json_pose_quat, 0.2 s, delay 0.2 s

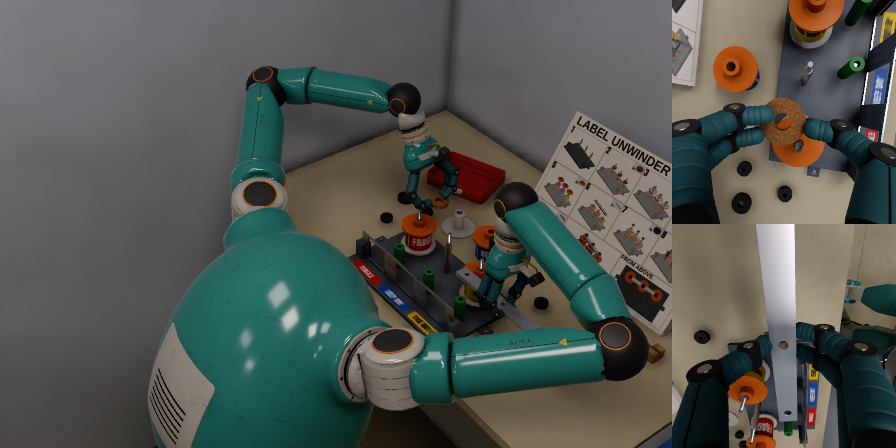R 388 -133 1001, 1 0 -100, -100 -5 -1, 17, tips 0 -18 144, 12 16 146, -12 16 145. L 470 179 1003, 14 -40 -90, -99 -13 -9, 28, tips 0 25 129, 12 -16 129, -12 -25 131. Base. Camera -437 -959 2104, 39 68 -63, 86 -51 -2
{"right": {"position": [0.388, -0.133, 1.001], "rotation": [0.003, -0.725, 0.689, -0.002], "gripper": 0.017, "thumb": [0.000, -0.018, 0.144], "index": [0.012, 0.016, 0.146], "middle": [-0.012, 0.016, 0.145]}, "left": {"position": [0.470, 0.179, 1.003], "rotation": [0.106, 0.728, -0.650, 0.191], "gripper": 0.028, "thumb": [0.000, 0.025, 0.129], "index": [0.012, -0.016, 0.129], "middle": [-0.012, -0.025, 0.131]}, "base": [0.000, 0.000, 0.000]}

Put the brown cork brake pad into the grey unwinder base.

{"right": {"position": [0.388, -0.133, 1.002], "gripper": 0.002, "thumb": [0.000, 0.016, 0.124], "index": [0.012, -0.013, 0.131], "middle": [-0.012, -0.012, 0.131]}, "left": {"position": [0.455, 0.109, 0.995], "rotation": [0.119, 0.684, -0.696, 0.183], "gripper": 0.013, "thumb": [0.000, 0.021, 0.128], "middle": [-0.012, -0.018, 0.129]}}
